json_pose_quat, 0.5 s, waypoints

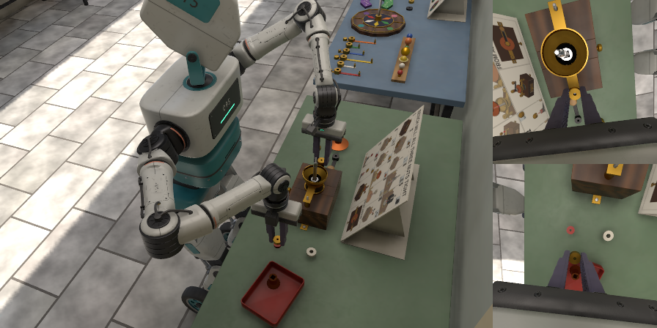R 393 -239 108, 0 0 -100, 100 1 0, 23. L 429 93 131, 0 0 -100, -100 5 0, 23. Base. Camera 650 -856 1093, -33 62 -71, 92 39 -8
{"right": {"position": [0.393, -0.239, 0.108], "rotation": [0.001, 0.702, 0.712, -0.002], "gripper": 0.023}, "left": {"position": [0.429, 0.093, 0.131], "rotation": [0.000, 0.688, -0.726, 0.000], "gripper": 0.023}, "base": [0.000, 0.000, 0.000]}

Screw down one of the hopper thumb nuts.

{"right": {"gripper": 0.012}, "left": {"rotation": [0.000, 0.184, -0.983, 0.000], "gripper": 0.013}}
